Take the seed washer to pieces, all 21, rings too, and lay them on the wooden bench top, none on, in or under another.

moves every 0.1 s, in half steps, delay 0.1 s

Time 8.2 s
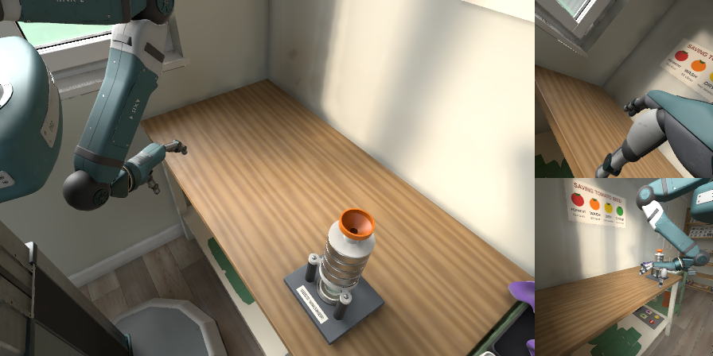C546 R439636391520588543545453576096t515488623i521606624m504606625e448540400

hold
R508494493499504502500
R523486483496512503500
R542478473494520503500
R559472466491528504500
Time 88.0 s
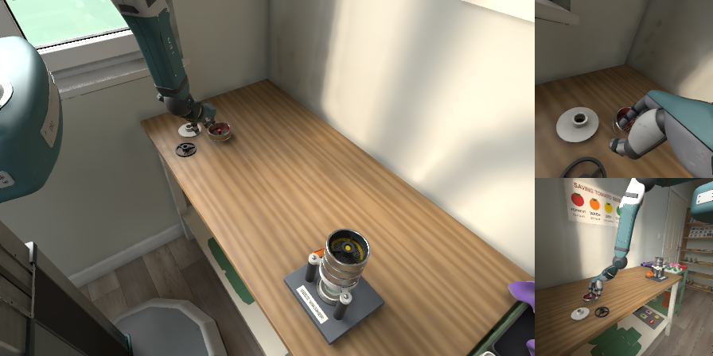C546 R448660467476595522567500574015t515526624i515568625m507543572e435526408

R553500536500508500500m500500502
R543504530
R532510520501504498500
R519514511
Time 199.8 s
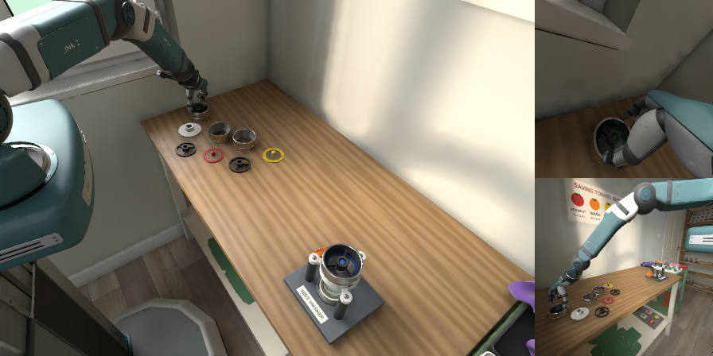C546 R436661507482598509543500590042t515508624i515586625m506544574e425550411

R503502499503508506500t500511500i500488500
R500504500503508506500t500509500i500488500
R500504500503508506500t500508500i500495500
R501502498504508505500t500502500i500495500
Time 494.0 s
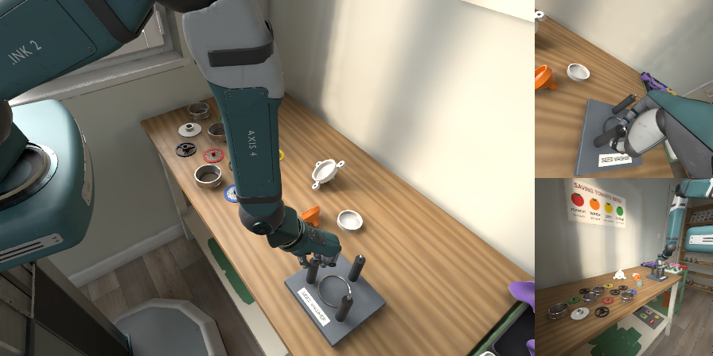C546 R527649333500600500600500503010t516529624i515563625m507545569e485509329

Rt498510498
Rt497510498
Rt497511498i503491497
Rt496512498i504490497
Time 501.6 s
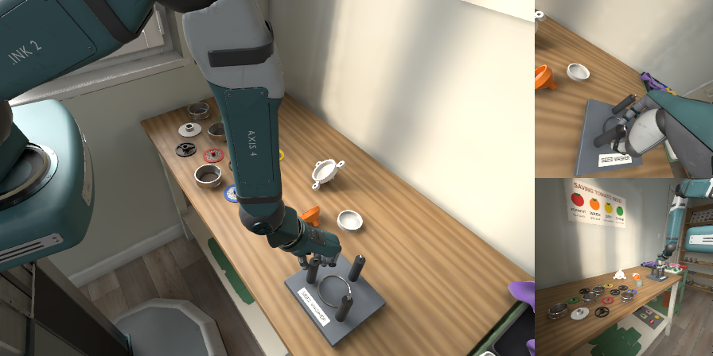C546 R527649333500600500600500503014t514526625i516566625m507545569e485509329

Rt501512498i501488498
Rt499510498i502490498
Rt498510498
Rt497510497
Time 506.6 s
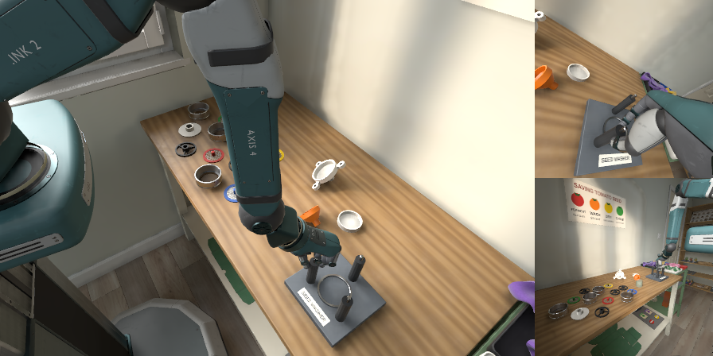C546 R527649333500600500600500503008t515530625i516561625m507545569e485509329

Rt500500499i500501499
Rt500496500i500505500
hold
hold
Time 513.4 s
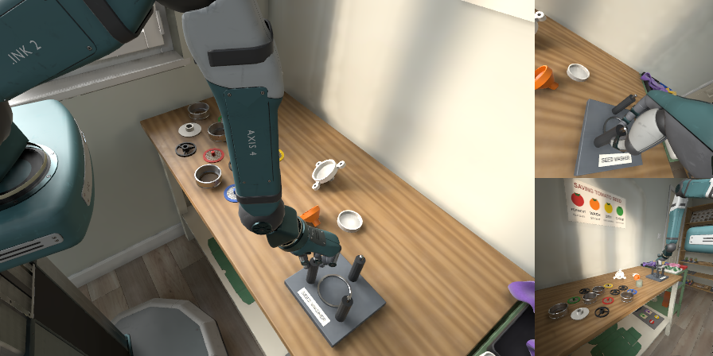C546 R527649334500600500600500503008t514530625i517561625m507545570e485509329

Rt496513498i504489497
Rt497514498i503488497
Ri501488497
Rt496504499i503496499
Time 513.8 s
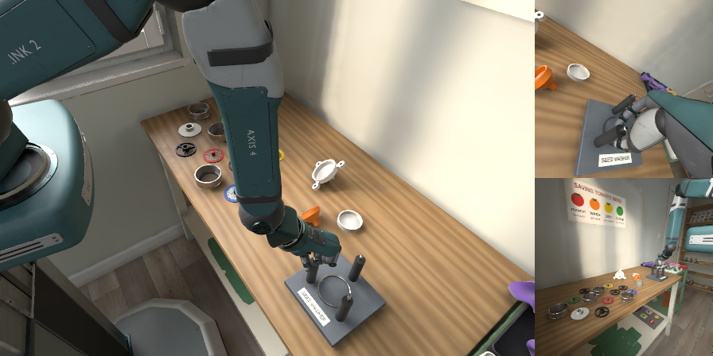C546 R527649334500600500600500503004t507533625i524560626m507545570e485509329

Rt495501500i503499500
Rt495499500i505501500
Rt498497500i502503500
Rt504494500i496506500
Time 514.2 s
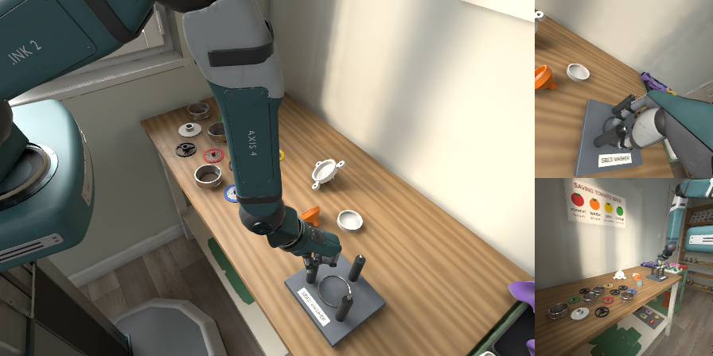C546 R528649333500600500600500502002t501534625i529559626m507545570e485509329

Rt511492500i489507500
Rt514493500i486505500
Rt511497499i490501499
Rt506504499i496496499
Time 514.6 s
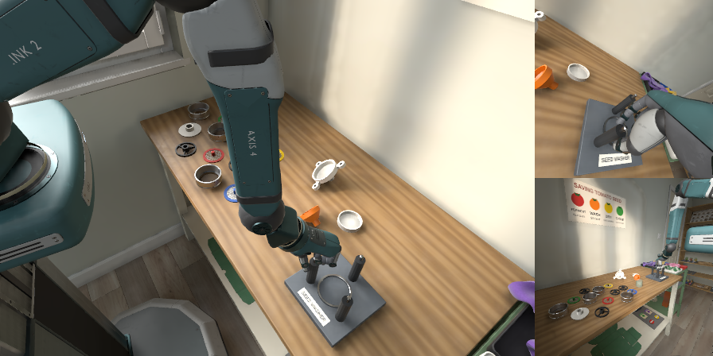C546 R527649333500600500600500503013t510527625i520566626m507545570e485509329

Rt502510498i500491498
Rt501512498i501488498
Rt498510498i501490498
Rt498510498i502491498
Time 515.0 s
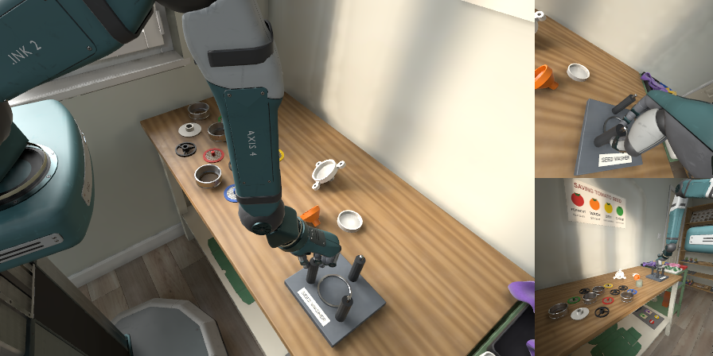C546 R527649333500600500600500503008t516530624i515562625m507545570e485509329

Rt497511498i503491497
Rt497511498i504491497
Rt496512498i504490497
Rt496513498i504489497
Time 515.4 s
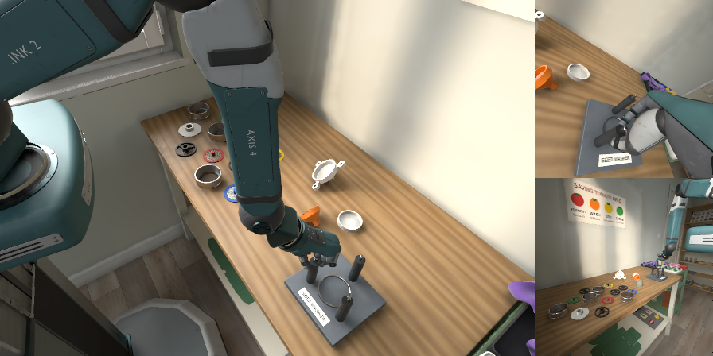C546 R527649334500600500600500503008t513530625i518561625m507545570e485509329

Rt497513498i503489497
Rt499513498i502488497
Rt500513498
Rt496502500i503498500
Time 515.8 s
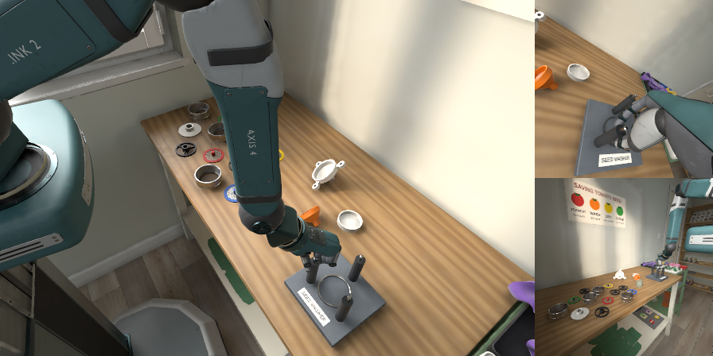C546 R527649334500600500600500503003t506534625i525559625m507545570e485509329

Rt494499500i504501500
Rt496498499i504502499
Rt501495499i499505499
Rt508493500i492507500
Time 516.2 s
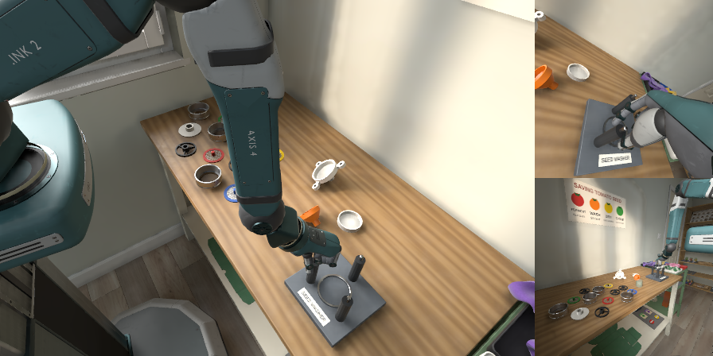C546 R527649333500600500600500503003t500534625i530559625m507545570e485509329

Rt514492500i487507500
Rt513495500i488504500
Rt508501499i493498499
Rt503508499i498492499
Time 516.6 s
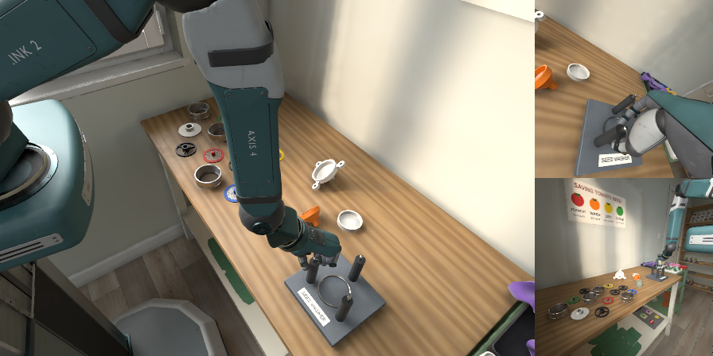C546 R527649333500600500600500503014t513527625i517567625m507545570e485509329

Rt501512498i501488498
Rt499511498i502489498
Rt498510498
Ri502491498
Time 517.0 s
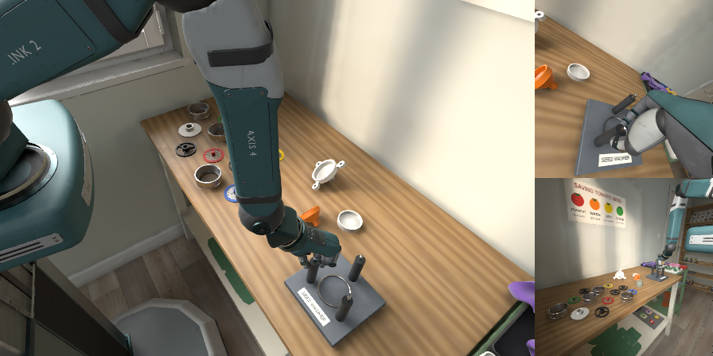C546 R527649333500600500600500503008t515530625i515562625m507545570e485509329

Rt497511498i503491498
Rt496512497i504490497
Rt496513498i505489497
Rt497513498i504489497
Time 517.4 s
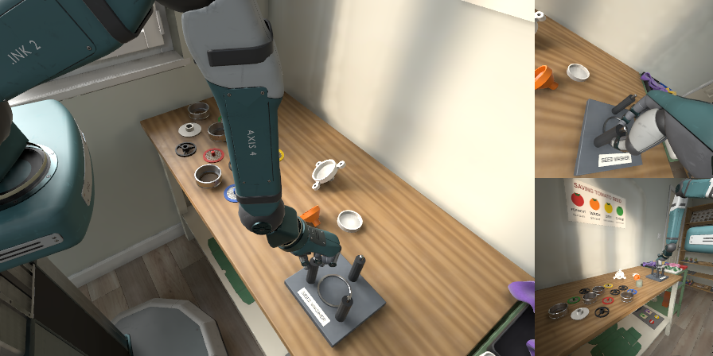C546 R527649333500600500600500503007t512530625i518561625m507545570e485509329

Rt499513498i503488497
Rt501513498
Rt497502500i503497500
Rt495498500i503501500
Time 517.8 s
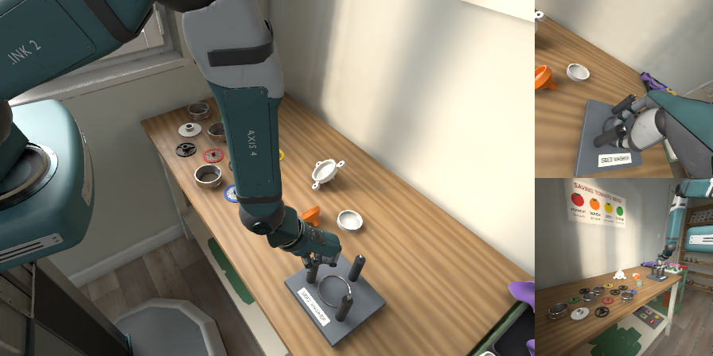C546 R528649333500600500600500502000t505537624i526558625m507545570e485509329

Rt495496500i504502499
Rt499495500i501504499
Rt505493500i495506500
Rt512492500i489507500
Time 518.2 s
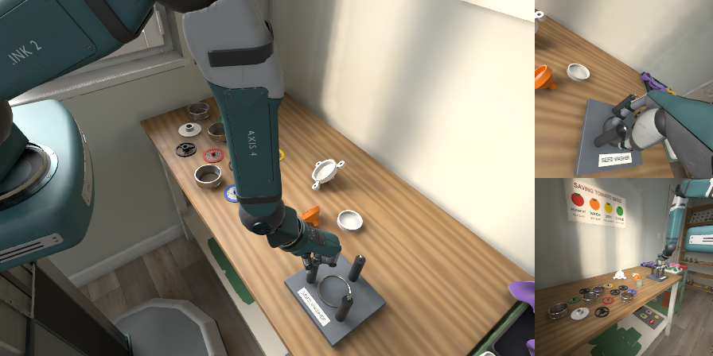C546 R527649333500600500600500503003t500534624i530559625m507545570e485509329

Rt514494500i487505500
Rt510498500i491501500
Rt505505499i496495499
Rt502511498i500489498
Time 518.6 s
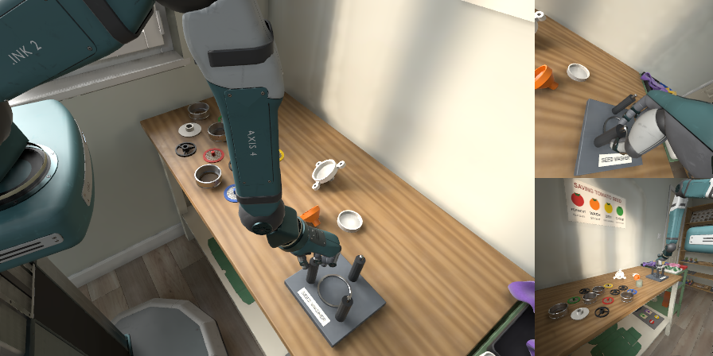C546 R527649333500600500600500503014t515527625i516566625m507545570e485509329

Rt501512498i502488498
Rt498510498
hold
Rt497510498i503491497
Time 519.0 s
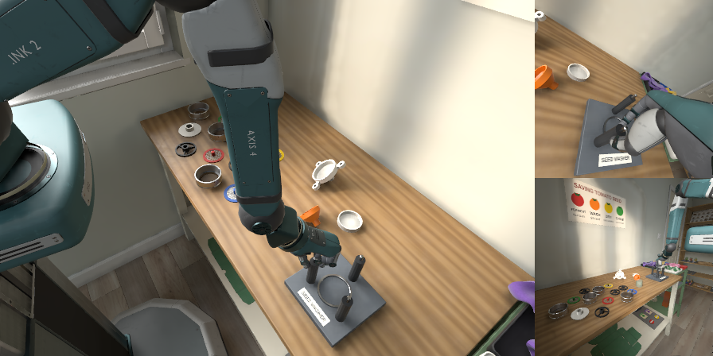C546 R527649333500600500600500503008t516530625i516561625m507545570e485509329

Rt496511498i504490497
Rt495512498i504490497
Rt496513498i504489497
Rt498514498i503488497
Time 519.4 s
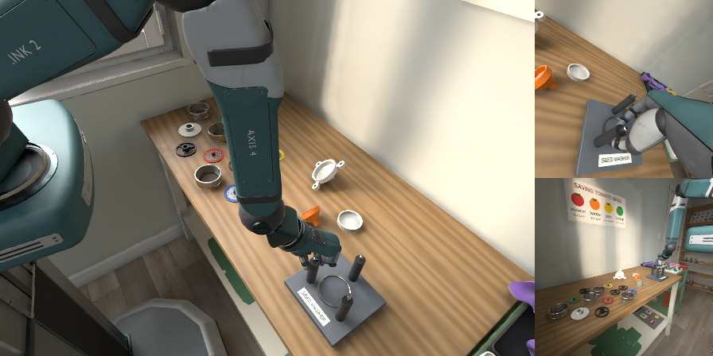C546 R527649333500600500600500503007t511531625i520561625m507545570e485509329

Rt499513498
Rt501512498i499489497
Rt496501500i503499500
Rt495498500i505501500
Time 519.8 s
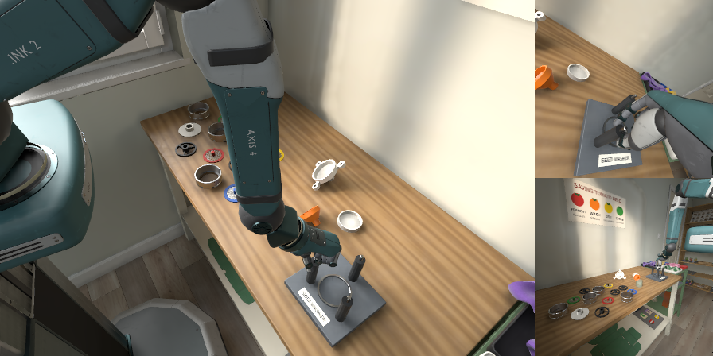C546 R527649333500600500600500502001t504535625i526558625m507545570e485509329

Rt497497500i503502500
Rt502494500i497505500
Rt509492500i490507500
Rt514493500i486507500
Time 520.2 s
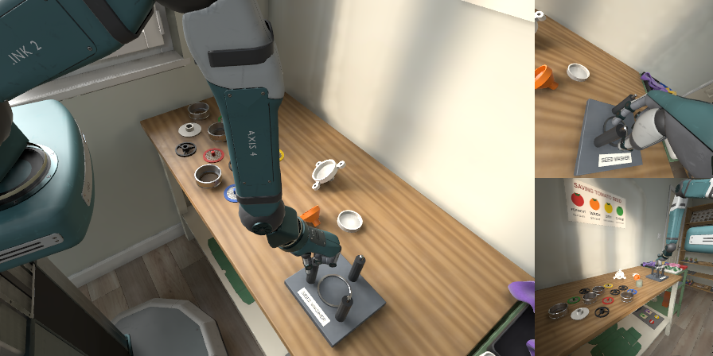C546 R527649333500600500600500503007t502532625i527562626m507545570e485509329

Rt513496500i490503500
Rt508502499i495497499
Rt503509498i500491498
Rt501512498i501488498
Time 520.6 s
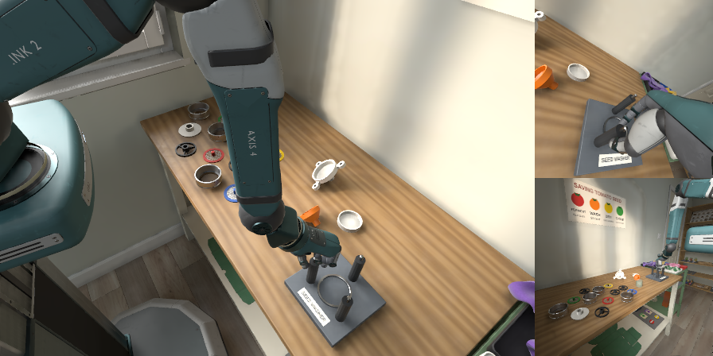C546 R527649333500600500600500503013t516527625i516566625m507545570e485509329

Rt498511498i501490498
Rt497510498
Ri503491497
Rt496511497
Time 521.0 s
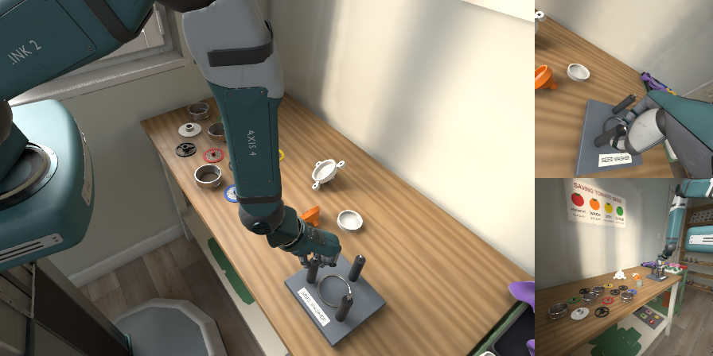C546 R527649334500600500600500503008t515530625i515561625m507545570e485509329

Rt496512498i505490497
Rt495513498i504489497
Rt496514498i504489497
Ri502488497
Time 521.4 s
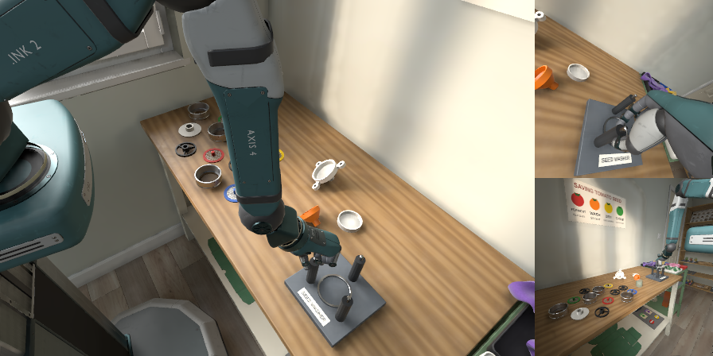C546 R527649334500600500600500503006t510531625i521561625m507545570e485509329

Rt500513498
Rt496502500i502498500
Rt495500500i504500500
Rt496498500i504502500
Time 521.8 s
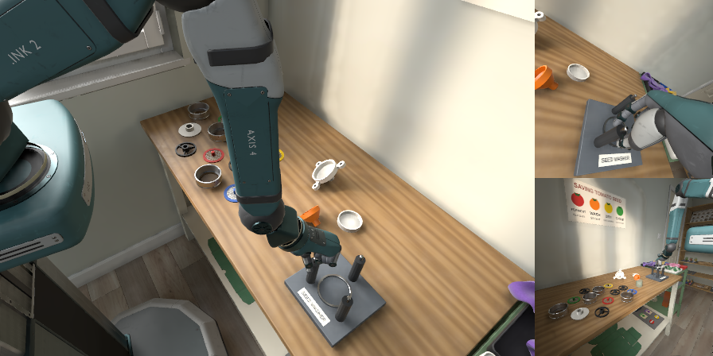C546 R527649333500600500600500502001t503535625i527558625m507545570e485509329

Rt500496500i500504500
Rt507493500i494507500
Rt513493500i488507500
Rt514494500i487505500
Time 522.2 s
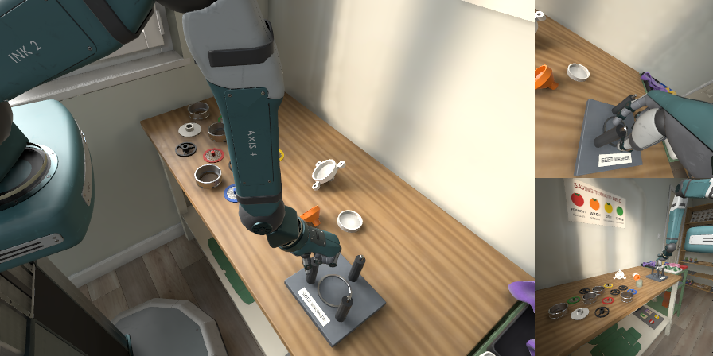C546 R527649333500600500600500503007t503531625i527562625m507545570e485509329

Rt509500499i492500499
Rt504506499i497493499
Rt501511498i501489498
Rt499511498i502489498
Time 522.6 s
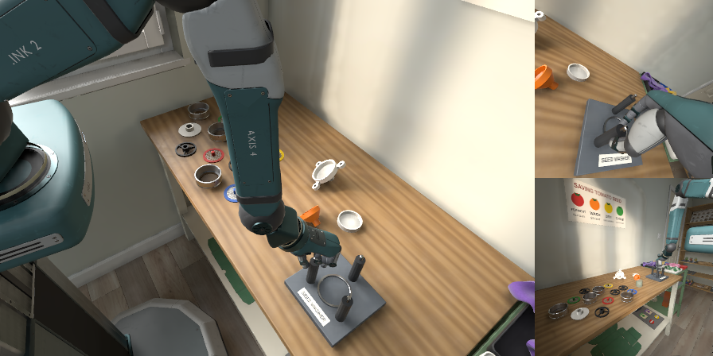C546 R527649333500600500600500503009t516529625i515563625m507545570e485509329

Rt498509498
Rt498509498
Rt498510498i503490497
Rt497511498i504490497
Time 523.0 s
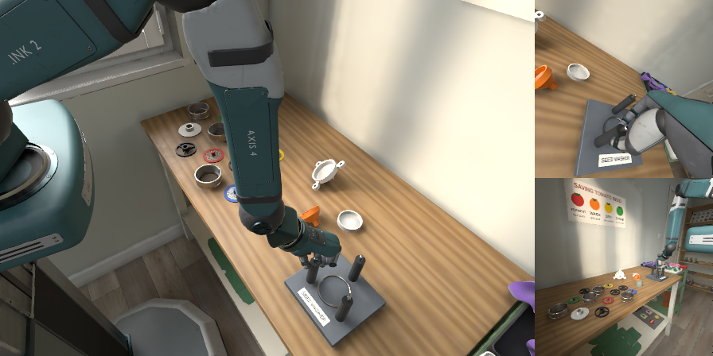C546 R527649333500600500600500503008t514530625i516562625m507545570e485509329

Rt497512498i504489497
Rt498513498i504489497
Rt499513498i502488497
Rt501513498i501488497
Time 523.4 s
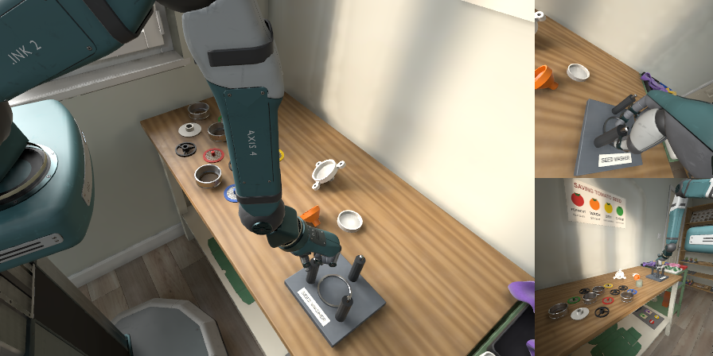C546 R527649333500600500600500503005t507532625i523560625m507545570e485509329

Rt497503500i502497500
Rt497500500i504500500
Rt496498500i504502499
Rt498496500i502503500
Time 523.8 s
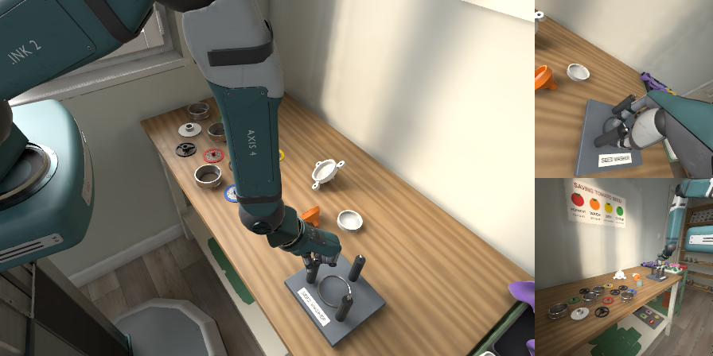C546 R527649334500600500600500503001t502535625i527557626m507545570e485509329

Rt504494500i496506500
Rt511492500i489507500
Rt515494500i487506500
Rt512497500i491502500
